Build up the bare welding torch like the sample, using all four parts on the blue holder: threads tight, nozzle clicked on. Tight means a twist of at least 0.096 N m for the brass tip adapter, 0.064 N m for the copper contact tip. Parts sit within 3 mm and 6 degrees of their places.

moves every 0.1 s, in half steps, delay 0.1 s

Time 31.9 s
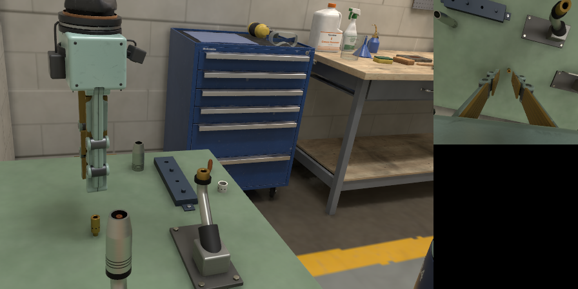C523 R455587403500600501547501412038e518402391

R505534491498480500500
R504516496498490500500
hold
R500498500498500500500
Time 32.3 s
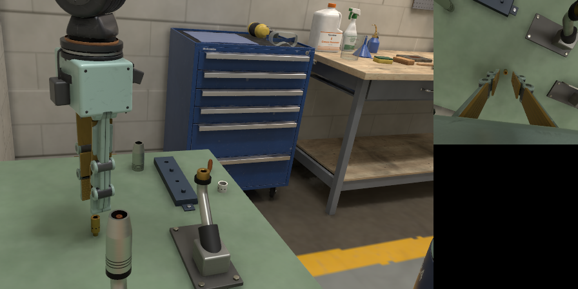C523 R456593400500600501559501419038e513406390

hold
hold
R498524500
R498546502
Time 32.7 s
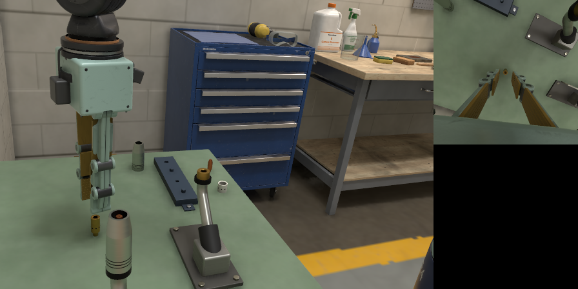C523 R455594400500600500559500419038e513406391

R498556502
R502544500
R502532500
R500520500
